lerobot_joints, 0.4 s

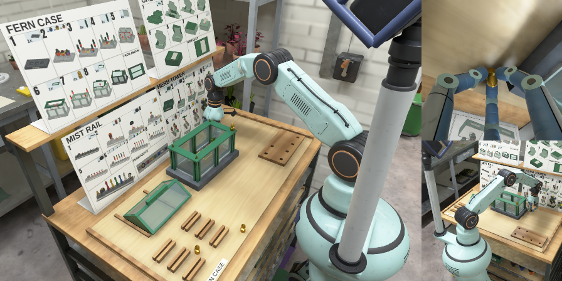R joints 20 56 66 7 58 -115, 597 -195 31, -2 10 -99, -1 99 10, 13, tips 0 -15 147, 12 7 148, -13 8 148. Torso joints 321. Base. Camera -25 793 810, 44 -69 -57, -84 -54 0
{"j1.pos": 19.9, "j2.pos": 55.6, "j3.pos": 65.7, "j4.pos": 7.4, "j5.pos": 58.3, "j6.pos": -114.7, "grip.pos": 9, "thumb_x.pos": 0.0, "thumb_y.pos": -14.7, "thumb_z.pos": 147.2, "index_x.pos": 11.9, "index_y.pos": 7.2, "index_z.pos": 148.1, "middle_x.pos": -12.8, "middle_y.pos": 7.6, "middle_z.pos": 147.9, "t1.pos": 321.5, "forward.pos": 0.0, "left.pos": 0.0, "turn_left.pos": 0.0}

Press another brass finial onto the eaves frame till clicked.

{"j1.pos": 19.9, "j2.pos": 55.6, "j3.pos": 65.6, "j4.pos": 7.4, "j5.pos": 58.3, "j6.pos": -114.7, "grip.pos": 6, "thumb_x.pos": 0.0, "thumb_y.pos": 5.3, "thumb_z.pos": 136.2, "index_x.pos": -13.2, "index_y.pos": -7.7, "index_z.pos": 128.4, "middle_x.pos": 12.9, "middle_y.pos": -7.2, "middle_z.pos": 128.9, "t1.pos": 321.4, "forward.pos": 0.0, "left.pos": 0.0, "turn_left.pos": 0.0}
